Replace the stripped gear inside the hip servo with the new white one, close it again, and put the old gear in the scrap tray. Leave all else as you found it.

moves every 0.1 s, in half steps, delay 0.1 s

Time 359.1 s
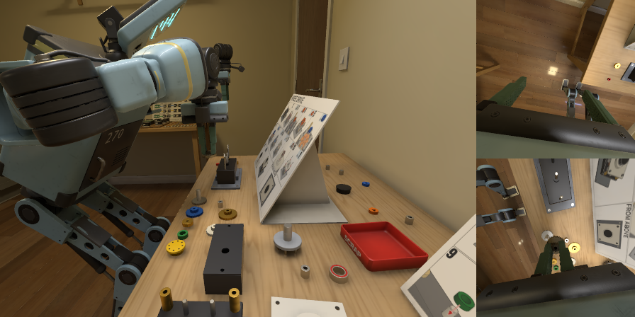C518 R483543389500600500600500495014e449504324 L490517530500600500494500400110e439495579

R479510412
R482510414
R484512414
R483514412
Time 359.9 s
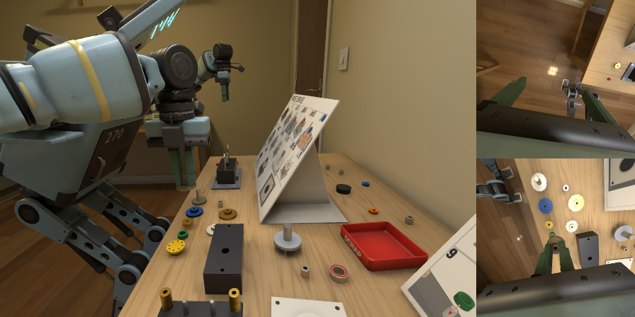C518 R476548351500600500600500495014e418507304 L490517530500600500494500400110e439495579

R487516423
R488516427
R489520433
R488528439
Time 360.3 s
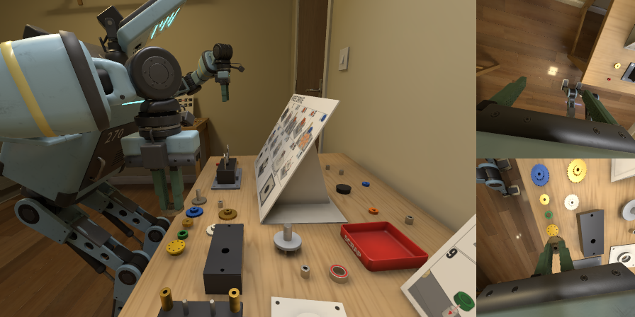C518 R473553333500600500600500495014e404507300 L490517530500600500494500400110e439495579

R491538451
R495546464
R498548478
R498548490
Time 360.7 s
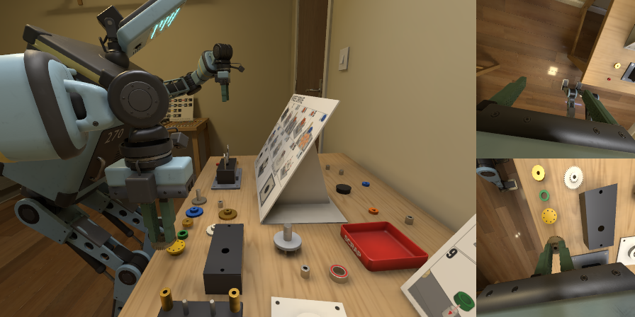C518 R472561325500600500600500495014e399507299 L489517530500600500494500400110e439495579

R499546496
R500538500
R500530500
R500524500
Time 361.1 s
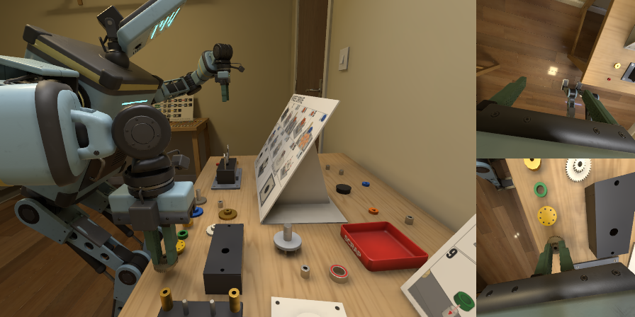C518 R472570324500600500600500495014e399508299 L490517530500600500494500400110e439495579

R500514500
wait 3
R500500500
R500502500
R500506500
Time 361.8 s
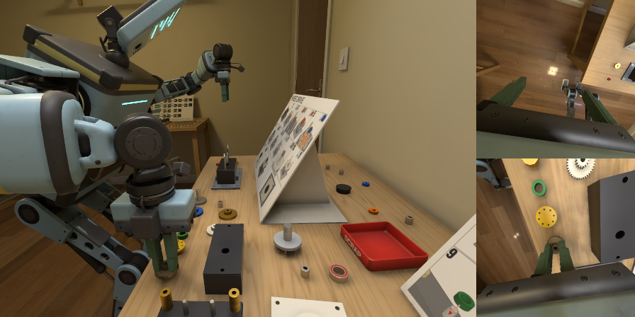C518 R472572324500600500600500495014e399509299 L490517530500600500494500400110e439495579

R500508500
R498508500
R498508500
R500508500
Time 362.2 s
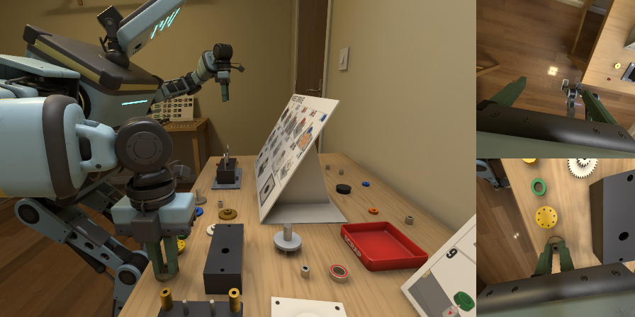C518 R471574324500600500600500495014e399509299 L490517530500600500494500400110e439495579

R500508500
R500500500
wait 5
R500500500500500500516
hold
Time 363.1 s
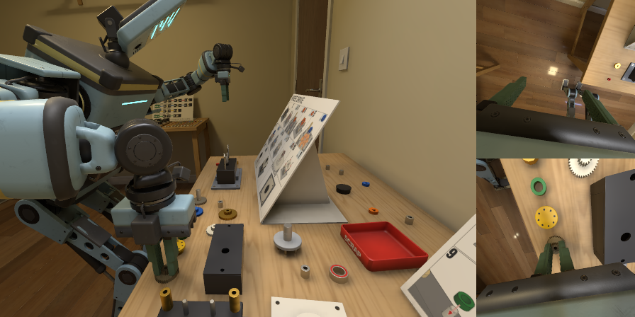C518 R471574324500600500600500495014e399509299 L490517530500600500494500400110e439495579

hold
hold
hold
hold
R500488500
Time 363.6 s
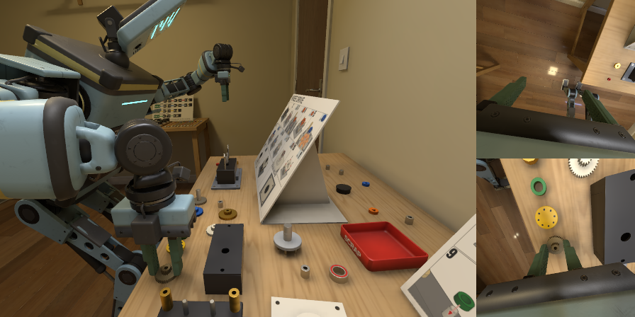C518 R471574324500600500600500495030e399509299 L490517530500600500494500400110e439495579

R500474502
R503460504
R505452507
R514454522
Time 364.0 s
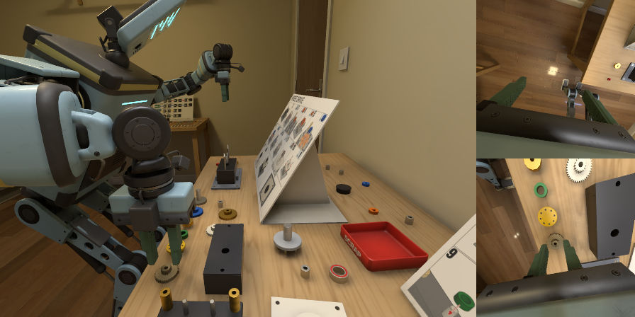C518 R472566325500600500600500495030e399508299 L489517530500600500494500400110e439495579

R524464540
R533480555
R538494562
R543500567
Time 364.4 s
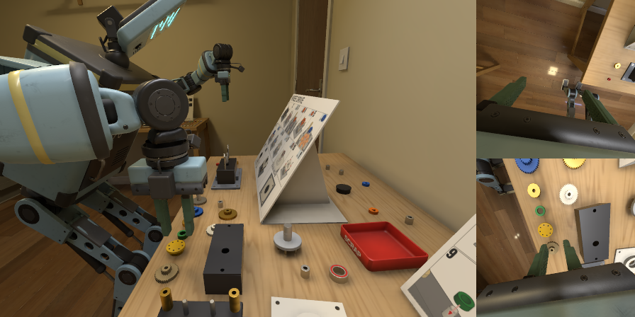C518 R477561334500600500600500495030e406509300 L490517530500600500494500400110e439495579

R545500567
R543504563
R535510556e555506522
R524526540
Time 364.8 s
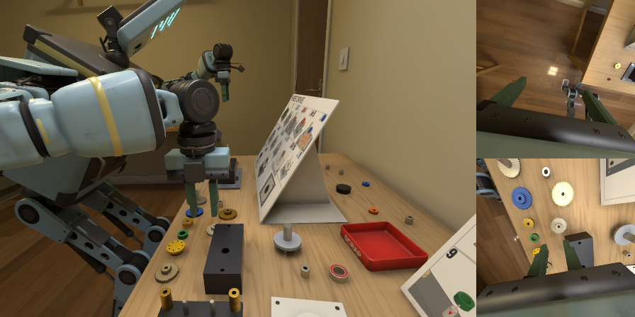C518 R486562348500600500600500495030e421513305 L490517530500600500494500400110e439495579

R514540522
R506542509
R503530504
R500516502
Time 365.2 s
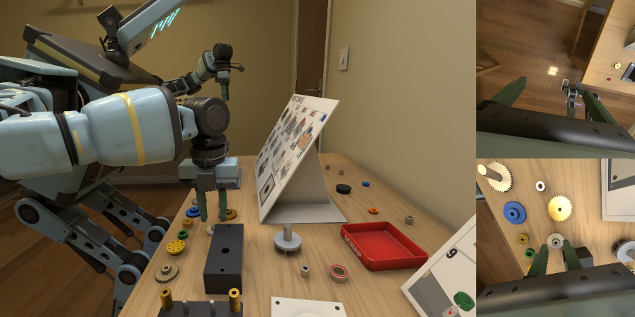C518 R489570352500600500600500495030e426515308 L490517530500600500494500400110e439495579

hold
R500500500
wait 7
R500502500500502500500
R500504500
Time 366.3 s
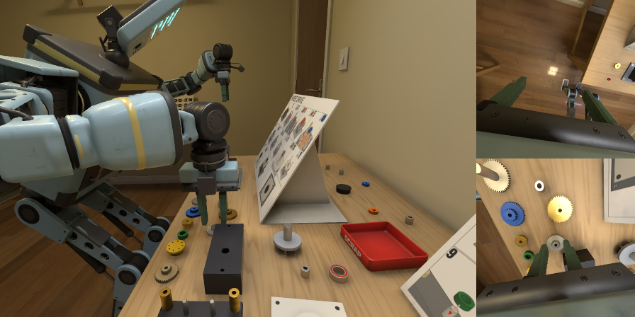C518 R489571353500600500600500495030e426516308 L490517530500600500494500400110e439495579

R500508500500504500500
R500510500500506500500
R500510500500506500500
R500508498500506500500
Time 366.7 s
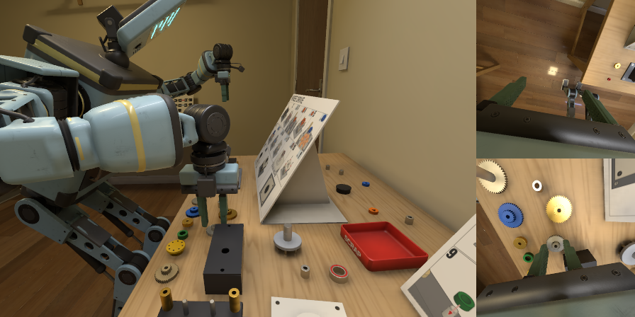C518 R489572353500600500600500492030e426516308 L490517530500600500494500400110e439495579

R500508498
R500506500500502500500
R500502500500502500500
hold
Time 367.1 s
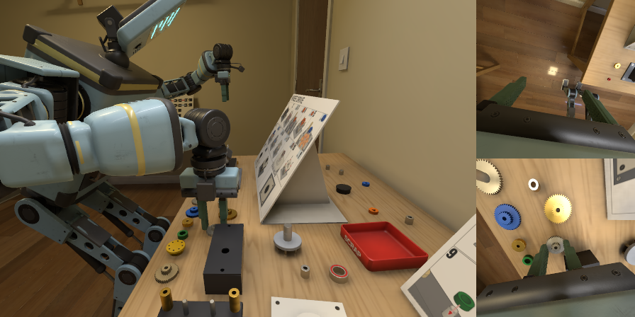C518 R489574352500600500599500489030e426517308 L490517530500600500494500400110e439495579

hold
R502500500500500500493
hold
R500500500500500500493
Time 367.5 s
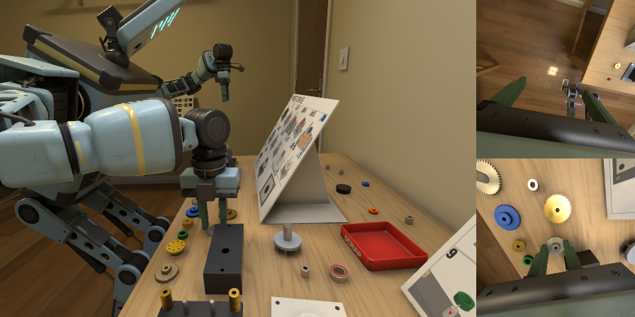C518 R489574352500600500599500488023e426517308 L490517530500600500494500400110e439495579

hold
R500500500500500500493
hold
hold
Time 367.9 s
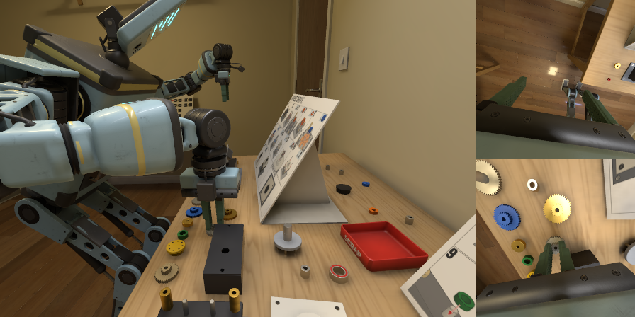C518 R489574352500600500599500488014e426517308 L489517530500600500494500400110e439495579

hold
R500500500500500500495
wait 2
R500490500
R500480500
R500468500
R500462500500498500500
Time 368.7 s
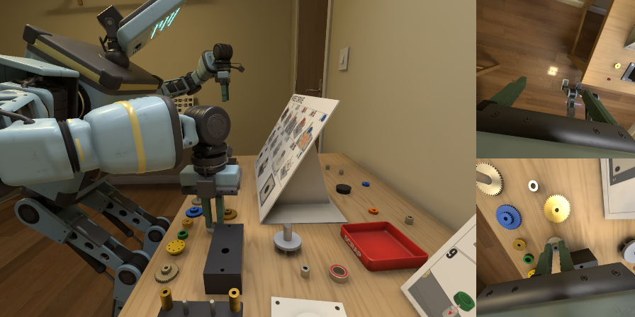C518 R489572352500600500599500488014e426516308 L490517530500600500494500400110e439495579

R498454500
R498446500
R499438504
R500434512
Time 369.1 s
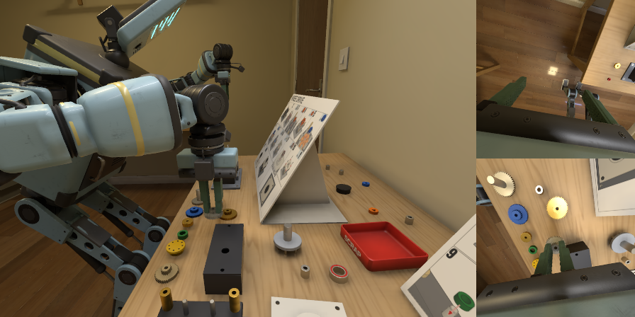C518 R489562352500600500599500489014e426514307 L490517530500600500494500400110e439495579

R502440530500498500500
R505450548e536480518
R506466566
R507480578500498502500
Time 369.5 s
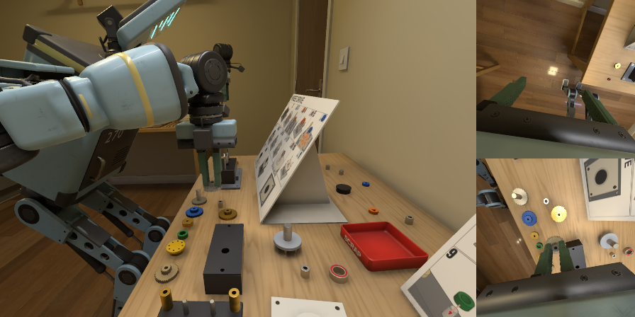C518 R489549358500600500599500490014e431510310 L489517530500600500494500400110e439495579

R507488582
R508488584500498500500
R506488584e553490543
R504488587502498500500e549472544
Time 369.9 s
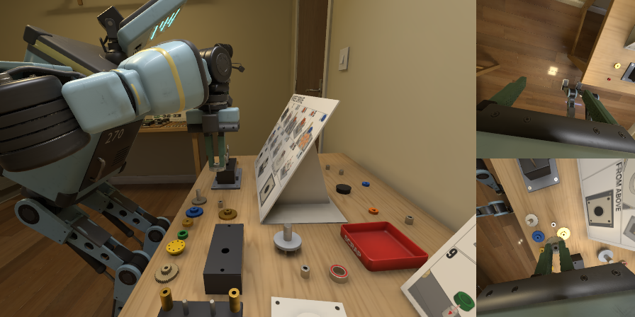C518 R491545378500600500600500491014e446508321 L490517530500600500494500400110e439495579

R504488587e548472548
R506488584
R505494582500498500500
R505498580
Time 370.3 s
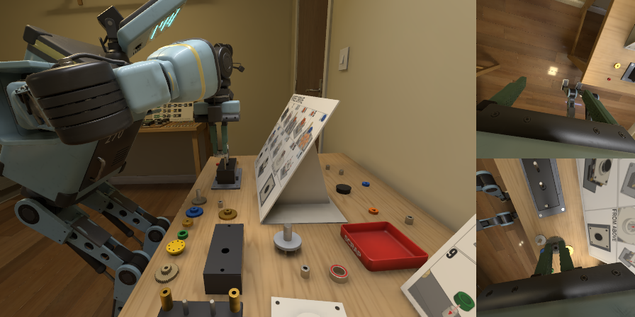C518 R491543395500600500600500492014e454504329 L489517530500600500494500400110e439495579

R504502577
R504502573
R505502568500498500500
R504500564
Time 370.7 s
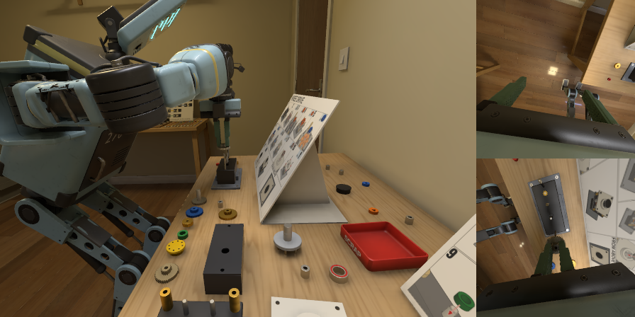C518 R492543413500600500600500493014e464504345 L490517530500600500494500400110e439495579

R503502560
R504508554
R504520540502498500500
R503528526
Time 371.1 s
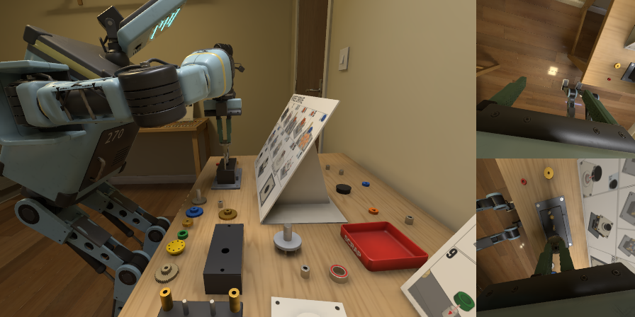C518 R493544425499600500600501494014e468504354 L489517530500600500494500400110e439495579

R502530512
R499526504
R498514500
R500504500
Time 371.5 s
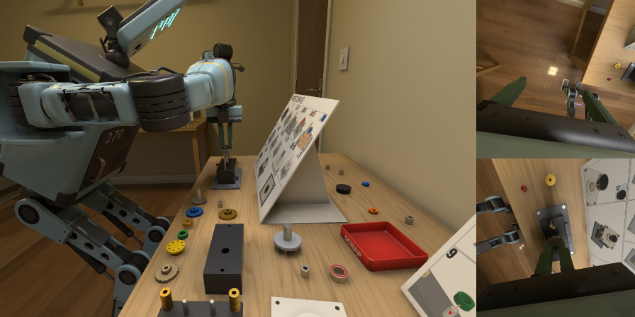C518 R493550428500600500600500495014e469507356 L490517530500600500494500400110e439495579

hold
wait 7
R500502500
R502504500
R502506500
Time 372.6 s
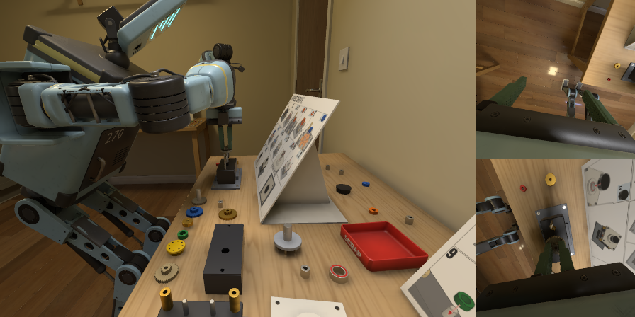C518 R493550428500600500600500495014e469507356 L490517530500600500494500400110e439495579

R500506502
R500504502
hold
hold
hold
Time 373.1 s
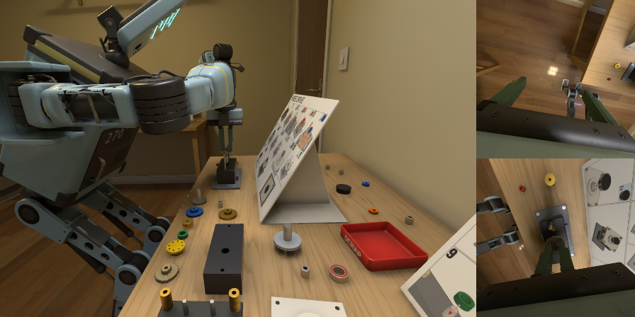C518 R493551429500600500600500494014e469508356 L490517530500600500494500400110e439495579

hold
R500502500
R500504500
R500506500
R500506500
R500508500
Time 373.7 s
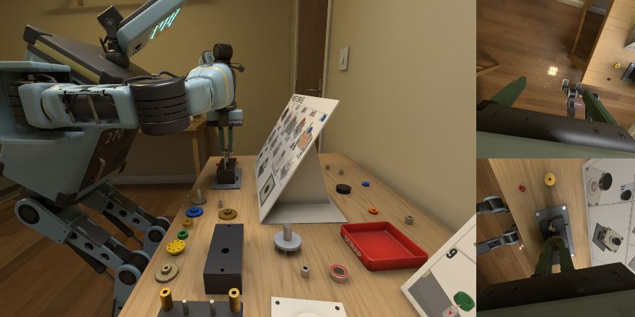C518 R493552429500600500600500495014e469508356 L490517530500600500494500400110e439495579

R500508500
R500510500e500496498
R500510500e500496498
R498508498
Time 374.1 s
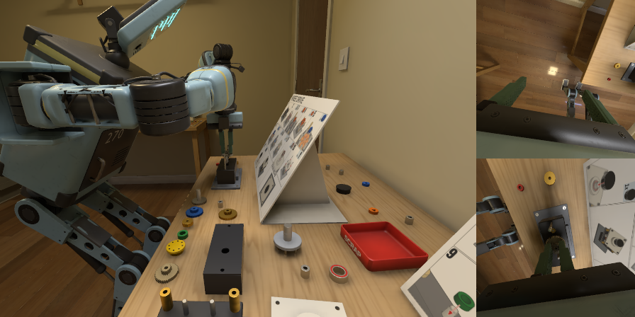C518 R493554429500600500600500495014e469509356 L490517530500600500494500400110e439495579

R498510498
R500512500
R500512500
R500510500
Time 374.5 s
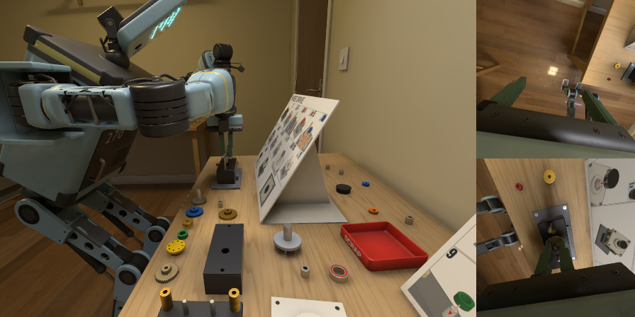C518 R493557429500600500600500495014e469510356 L490517530500600500494500400110e439495579

R500510500
R500510500
R500508500
R500508500
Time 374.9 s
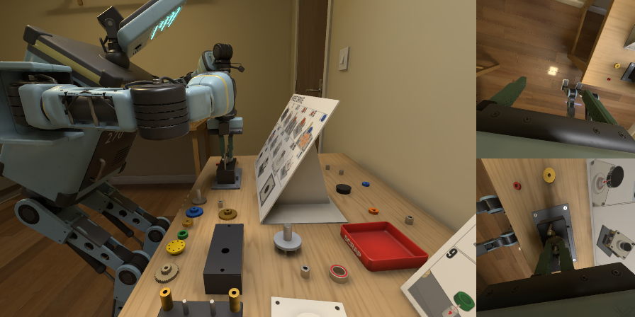C518 R493559429500600500600500495014e469511356 L490517530500600500494500400110e439495579

R500508500
R500506500
R500506500
R500506500
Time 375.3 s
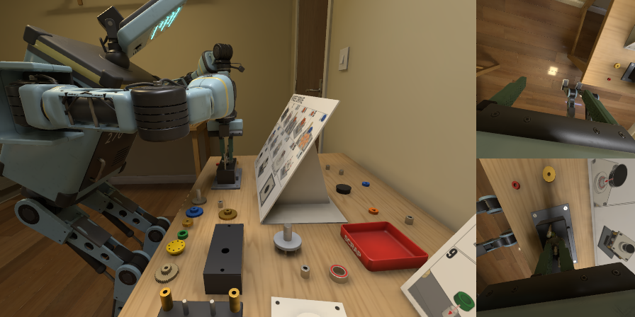C518 R493560429500600500600500494014e468512356 L489517530500600500494500400110e439495579

hold
R500506502500500500500
R500500500
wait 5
R500500500500500500518
hold
hold
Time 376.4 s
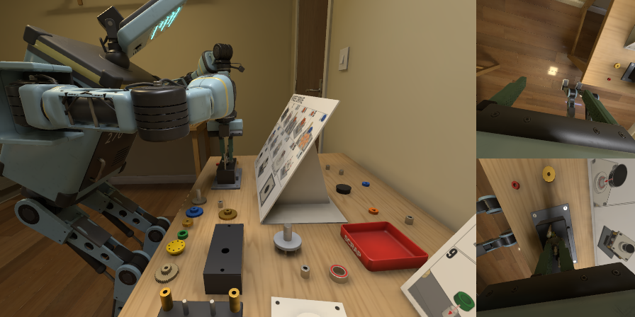C518 R493560429500600500600500494015e468512356 L490517530500600500494500400110e439495579

hold
hold
hold
R500488500
R500476500
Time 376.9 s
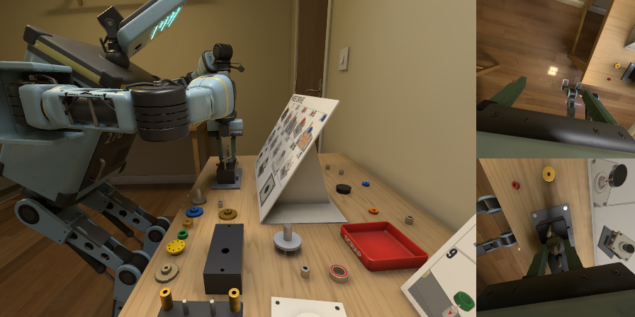C518 R493560429500600500600500494032e468512356 L490517530500600500494500400110e439495579

R500464502
R500456500
R501448494
R501446484
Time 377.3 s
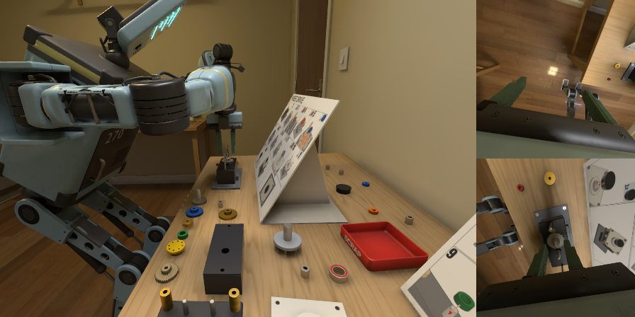C518 R493553429500600500600500495032e469508356 L490517530500600500494500400110e439495579

R501462461
R498480437
R497494421
R498498415500498500500
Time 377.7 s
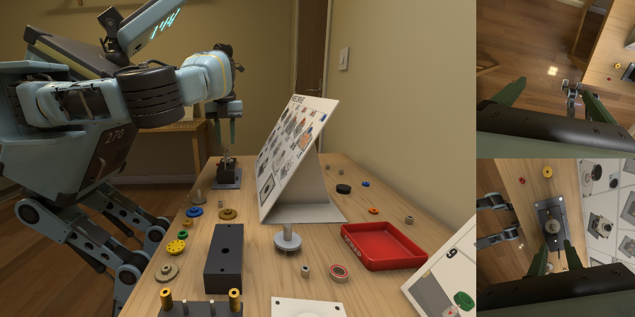C518 R493545421500600500600500494032e466504349 L490517530500600500494500400110e439495579

R498500413
R497500411
R499506411498498500500
R502514412e455502443
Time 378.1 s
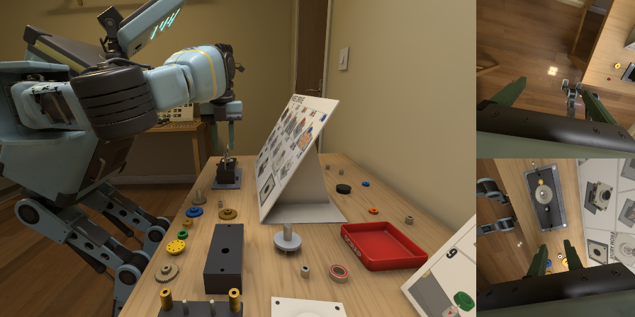C518 R493544402500600501600500495032e458505334 L490517530500600500494500400110e439495579

R504520414
R505524418
R503528420500498500500
R502532426
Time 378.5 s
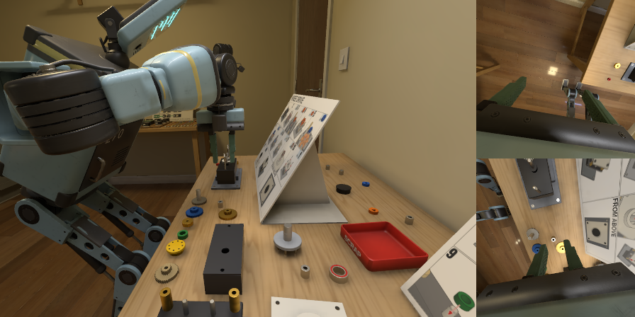C518 R494548383500600500600500496032e448507322 L489517530500600500494500400110e439495579

R505542438
R505550452
R502556469
R501558484500498500500
